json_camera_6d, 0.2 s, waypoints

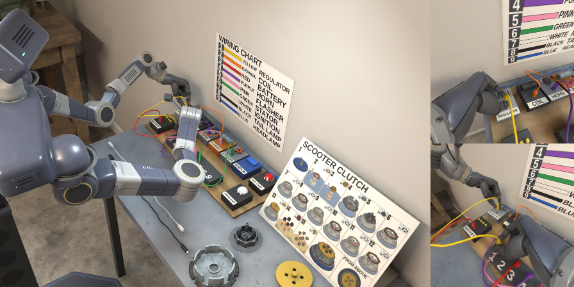R -141 -63 1680, -51 46 73, 50 -53 68, 1, tips 15 35 125, 16 58 126, 7 44 67, -10 42 59, -21 41 54. L -124 -166 1818, 28 94 20, -81 34 -47, 0, tips 14 -36 125, 16 -58 126, 7 -44 66, -10 -42 59, -21 -41 53. Base. Camera 1114, 4 -77 -63
{"right": {"position": [-0.141, -0.063, 1.680], "rotation": [-0.702, -0.711, -0.041, 0.500, -0.533, 0.682], "gripper": 0.001, "thumb": [0.015, 0.035, 0.125], "index": [0.016, 0.058, 0.126], "middle": [0.007, 0.044, 0.067], "ring": [-0.010, 0.042, 0.059], "little": [-0.021, 0.041, 0.054]}, "left": {"position": [-0.124, -0.166, 1.818], "rotation": [0.512, 0.025, -0.859, -0.811, 0.344, -0.474], "gripper": 0.000, "thumb": [0.014, -0.036, 0.125], "index": [0.016, -0.058, 0.126], "middle": [0.007, -0.044, 0.066], "ring": [-0.010, -0.042, 0.059], "little": [-0.021, -0.041, 0.053]}, "base": [0.000, 0.000, 0.000]}

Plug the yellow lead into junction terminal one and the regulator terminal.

{"right": {"position": [-0.139, -0.059, 1.684], "rotation": [-0.702, -0.711, -0.040, 0.501, -0.533, 0.682], "gripper": 0.000, "thumb": [0.016, 0.041, 0.123], "index": [0.017, 0.052, 0.124], "middle": [0.007, 0.045, 0.067], "ring": [-0.010, 0.041, 0.060], "little": [-0.021, 0.041, 0.053]}, "left": {"position": [-0.123, -0.167, 1.818], "rotation": [0.513, 0.025, -0.858, -0.811, 0.343, -0.474], "gripper": 0.000, "thumb": [0.015, -0.043, 0.123], "index": [0.017, -0.051, 0.124], "middle": [0.006, -0.044, 0.067], "ring": [-0.010, -0.041, 0.060], "little": [-0.021, -0.041, 0.054]}, "base": [0.000, -0.001, -0.001]}
